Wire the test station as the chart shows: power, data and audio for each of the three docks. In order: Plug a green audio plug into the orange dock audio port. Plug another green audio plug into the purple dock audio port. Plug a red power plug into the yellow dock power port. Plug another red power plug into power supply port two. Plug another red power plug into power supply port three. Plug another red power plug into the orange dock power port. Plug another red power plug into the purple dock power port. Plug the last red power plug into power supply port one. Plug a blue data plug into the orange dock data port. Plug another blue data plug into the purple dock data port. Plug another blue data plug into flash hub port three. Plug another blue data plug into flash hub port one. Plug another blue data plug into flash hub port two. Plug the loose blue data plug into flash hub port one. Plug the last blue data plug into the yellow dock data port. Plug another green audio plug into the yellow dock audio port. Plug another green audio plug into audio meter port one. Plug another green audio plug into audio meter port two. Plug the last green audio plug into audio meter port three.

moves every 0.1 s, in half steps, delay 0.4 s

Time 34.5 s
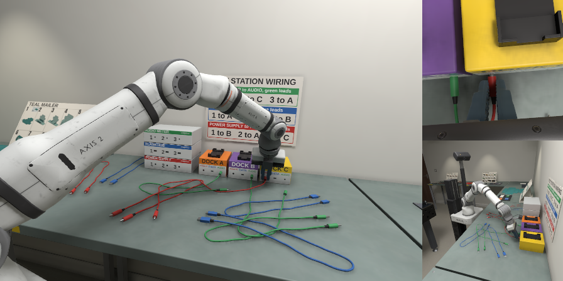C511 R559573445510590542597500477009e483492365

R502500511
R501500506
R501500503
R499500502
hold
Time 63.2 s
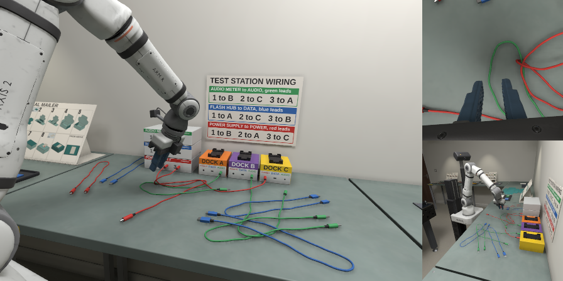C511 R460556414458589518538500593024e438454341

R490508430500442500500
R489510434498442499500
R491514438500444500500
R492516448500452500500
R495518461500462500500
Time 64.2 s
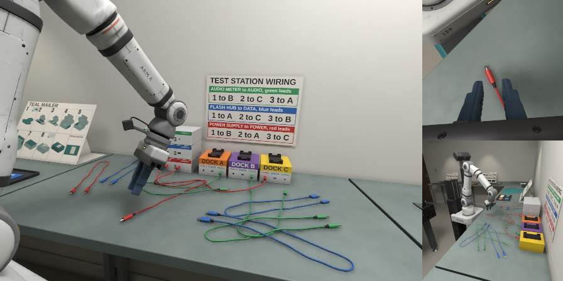C511 R455561380463589473440499580024e434452335

hold
R500500500500500500505
R499506502
R501514503500498500500
R498530503500494500500
R495546504501492498500
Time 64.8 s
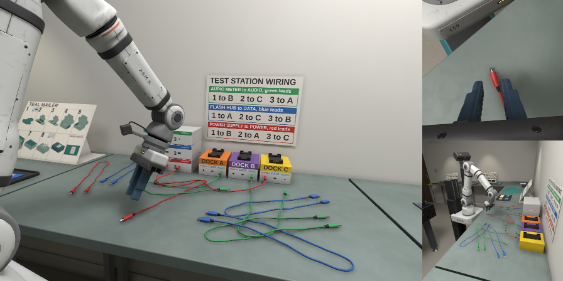C511 R455563379466589471435500576024e434452336

R491548499
R488542492501498498500
R488530489
R490518493
R495508497
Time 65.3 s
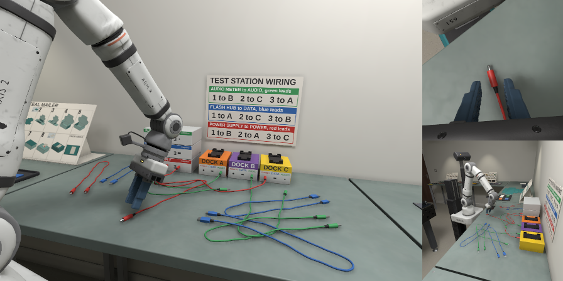C511 R454571380467589469432500573029e436453340

hold
hold
R501500498500500500471
hold
R500500500
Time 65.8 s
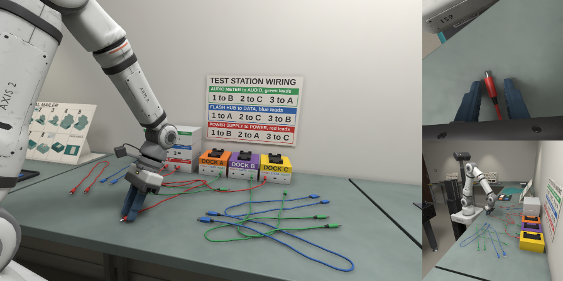C511 R451577378468590470431500573029e437454343

hold
hold
hold
hold
hold
R500490500
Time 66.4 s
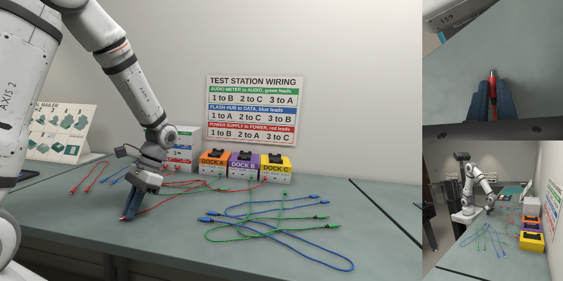C511 R452577378468590469431500573010e437454343

R500480500
R502464504500502500500
R505450511500508500500
R511438520500520500500
R517436531500534500500
R524444543500546500500
R529454554500554500500
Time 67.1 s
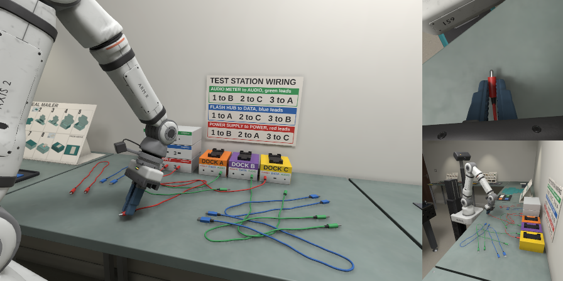C511 R452573378468590470432500573010e435453341

R533464561500558500500
R537474566500558500500
R539482567500558500500
R539486567501558498500
R538490569499560497500
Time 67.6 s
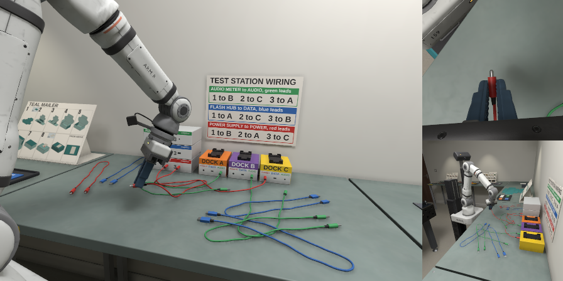C511 R457557388460590483461500592010e435452336

R539494570499560497500
R540498569501558498500
R540500569501558498500
R540502569501560498500
R540508569500560500500
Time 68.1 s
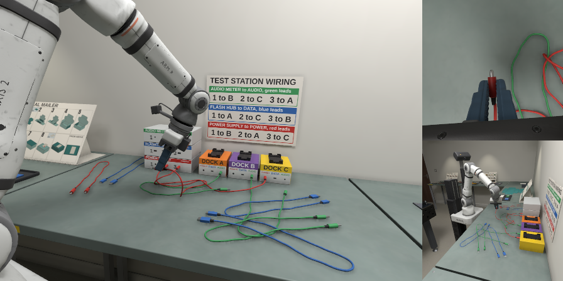C511 R468552406457590506516501599010e440454340

R540512569498558499500
R539516567499558497500
R540520566499560497500
R539524563499560497500
R538534562499558497500
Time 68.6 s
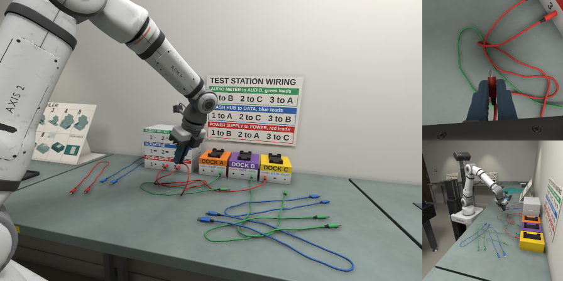C511 R479552425468590528566501575010e444457345

R536540558499558497500
R528546551498558499500
R524548543500556500500
R516546533501546498500
R510538521499536497500
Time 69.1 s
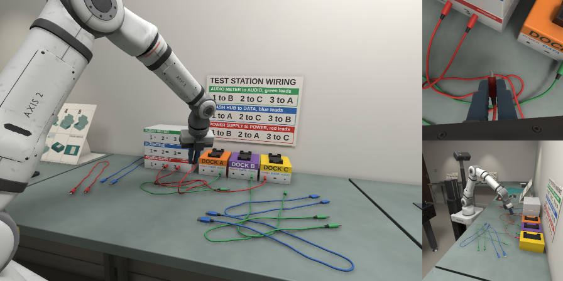C511 R490559443488591539596500528010e448461354

R504526512498522499500
R503516507500512500500
R502508501
hold
hold
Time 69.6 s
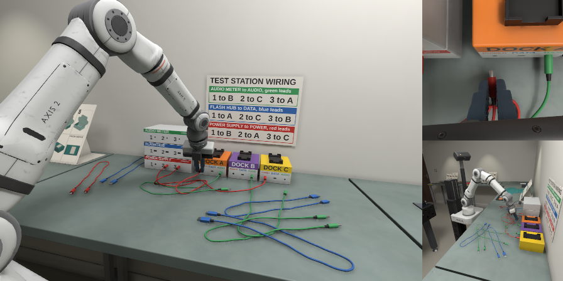C511 R496571454507591540598500482010e449467363

hold
hold
hold
R502500501
R502500504
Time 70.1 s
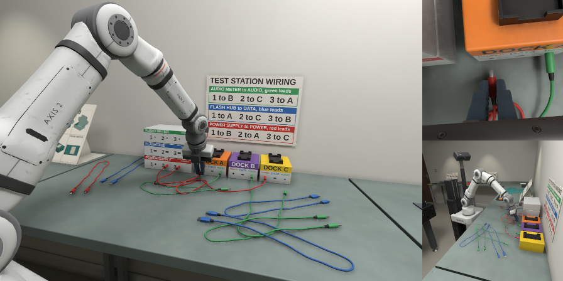C511 R496573455509591540597500477010e449468365

R503500507
R504498508
R504498508
R503498509
R503498509
R502500508
R502500508
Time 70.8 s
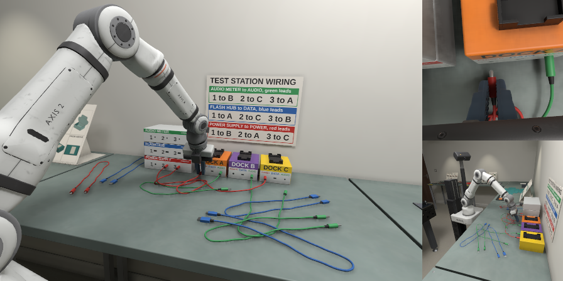C511 R497573456509591540597500477010e450469366

R502500508
R503498509
R502500511
R503500514
R503500517
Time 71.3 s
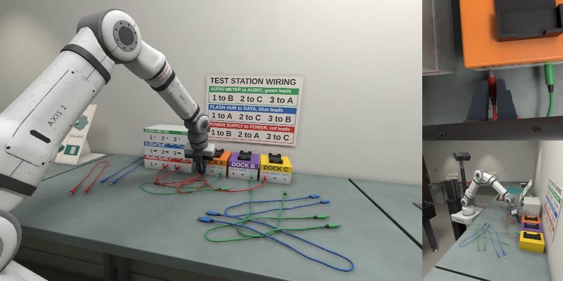C511 R497573458509591540597500477010e450470367

R505500518
R505500521
R505500521
hold
hold
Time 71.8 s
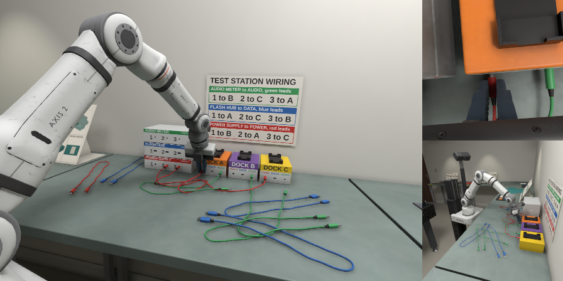C511 R498573459509592538597500477010e451471368

R503498507
R501498503
R500498500
R499498497
hold
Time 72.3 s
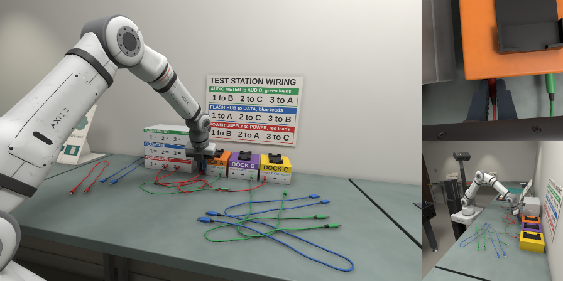C511 R498573461509592538597500477010e451472369

hold
R499498497500500500511
hold
hold
hold
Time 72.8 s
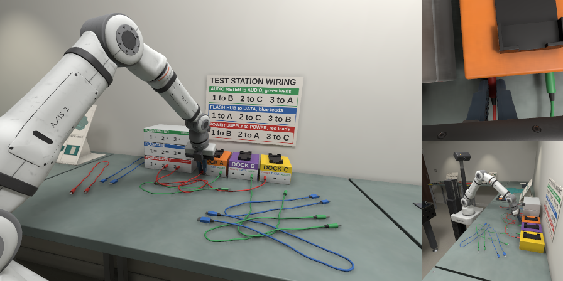C511 R498573461509591540597500477010e451471368

R499496497
R497488493
R490474486500502500500
R481458478500506500500
R464452471500514500503
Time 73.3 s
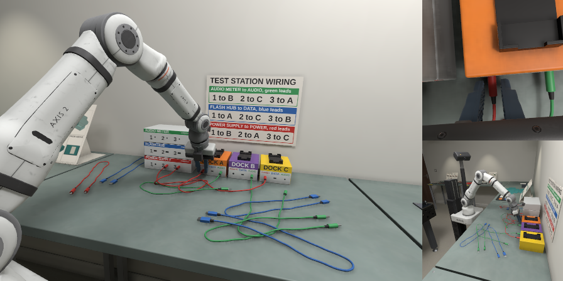C511 R498573460509591540597500477021e451471368

R447456464500528500500
R435464463500542500500
R430472467501552498500
R428482468501556498500
R428488468500560500500
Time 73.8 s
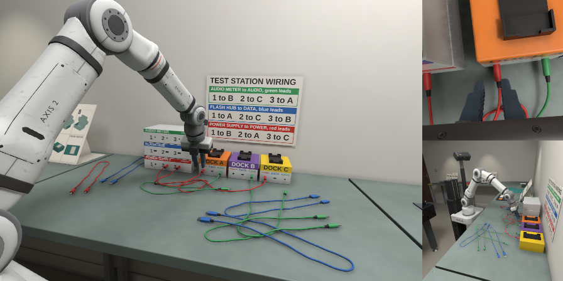C511 R493565456511591539596500472021e446465362

R426490467500562500500
R423492467499562497500
R422494466499564497500
R422494466500564500500
R422496466500564500500
